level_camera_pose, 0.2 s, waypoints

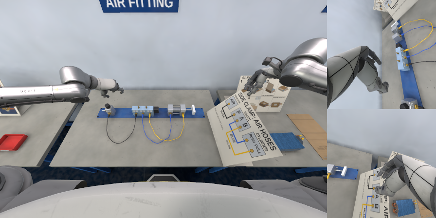R 433 389 406, -17 98 -13, 37 18 91, 35, tips 14 25 134, 24 76 136, 6 76 135, -11 77 131. L -297 480 465, -15 94 31, -90 0 -44, 42, tips 12 -11 131, 16 -91 132, 7 -47 80, -11 -44 71. Base. Head 0 53. Camera 777, 0 80 60, 100 0 0
R608597352483598487537518591035t500500500i500500500m500500500r500500500 L426620366485594531410500456042t500500500i500500500m500500500r500500500 B500500500 E500500

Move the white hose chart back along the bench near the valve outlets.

R615598349478597487549523584029t500501500i500501500m500499500r500499500 Li501500499m500500499r500500499
